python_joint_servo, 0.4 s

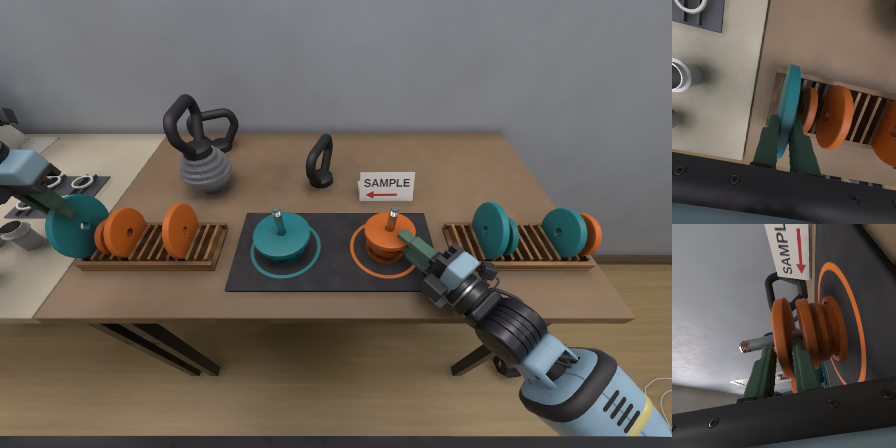R joints 31 38 -28 123 20 -11 103, 507 -126 849, 78 62 0, 0 0 -100, 19. L joints 87 66 -39 91 74 -102 17, 529 489 906, 13 0 -99, 0 -100 0, 13. Torso joints 355. Base. Head 0 50. Camera 210 1 1252, 64 0 -77, 0 -100 0
right.servo_j([0.542, 0.663, -0.491, 2.144, 0.351, -0.191, 1.802])
right.gripper.move(0.019)
left.servo_j([1.517, 1.147, -0.686, 1.594, 1.296, -1.783, 0.289])
left.gripper.move(0.013)
torso.move(0.355)
base.move(0.000, 0.000, 0.000)
head.move(0.001, 0.871)

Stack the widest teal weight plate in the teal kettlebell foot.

right.servo_j([0.425, 0.734, -0.417, 2.219, 0.355, -0.143, 1.812])
right.gripper.move(0.024)
left.servo_j([1.773, 1.158, -0.737, 1.593, 1.464, -1.883, 0.426])
left.gripper.move(0.000)
